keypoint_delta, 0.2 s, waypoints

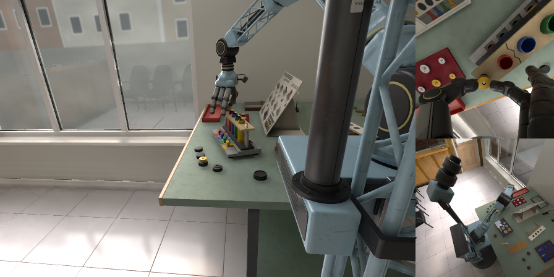R 88 296 1144, 0 100 0, -57 0 -82, 21, tips 0 -25 158, 30 95 177, 0 20 160, -30 95 176. Base. Camera 441, -2 38 93, 100 5 0

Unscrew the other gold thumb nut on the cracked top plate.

R499502502512499494488499504t500499500i500500500m500501500r500500500 B500500500
